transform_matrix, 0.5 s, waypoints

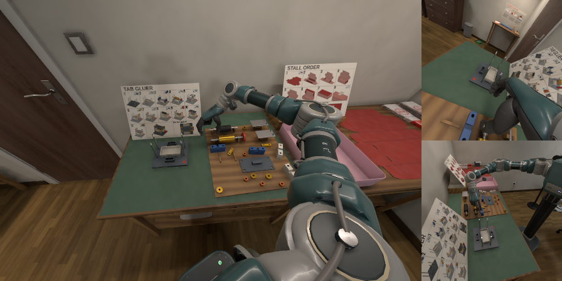R 560 -293 137, -18 10 -98, 47 88 1, 63, tips 15 8 124, 24 86 125, 6 86 125, -10 40 66, -22 39 59. Base. Head -30 47. Camera 122 -45 619, 59 -34 -73, -50 -86 0
matrix: -0.865 0.470 -0.176 0.560 0.458 0.883 0.104 -0.293 0.204 0.009 -0.979 0.137; gripper: 0.063; thumb: 0.015 0.008 0.124; index: 0.024 0.086 0.125; middle: 0.006 0.086 0.125; ring: -0.010 0.040 0.066; little: -0.022 0.039 0.059
base: 0.000 0.000 0.000
head: -0.527 0.820

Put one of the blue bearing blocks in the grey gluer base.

matrix: -0.891 0.380 -0.250 0.533 0.364 0.925 0.109 -0.323 0.272 0.006 -0.962 0.089; thumb: 0.015 0.007 0.124; ring: -0.010 0.041 0.065; little: -0.021 0.039 0.058
